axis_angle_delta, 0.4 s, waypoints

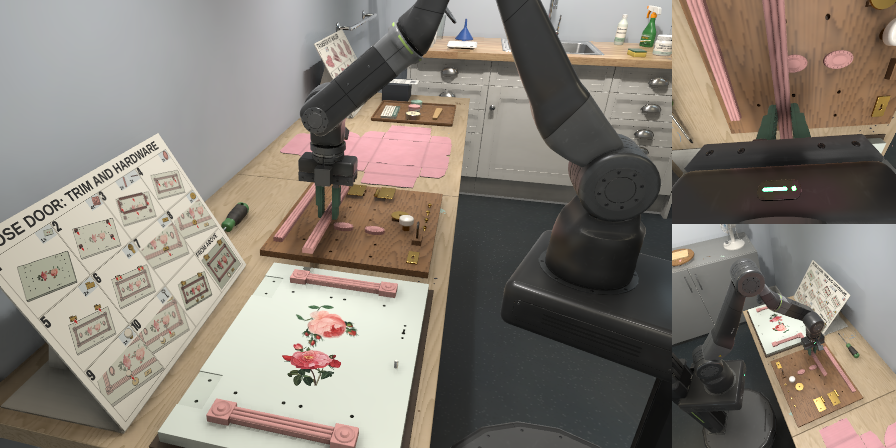R 547 127 65, 0 -1 -100, -94 -35 0, 19. Base. Camera -24 922 545, 51 -73 -46, -82 -57 0

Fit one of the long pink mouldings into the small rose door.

position: -10.7 10.7 0.0; rotation: 0.67 0.74 -0.05 0.4; gripper: 0.0
base: 0.0 0.0 0.0
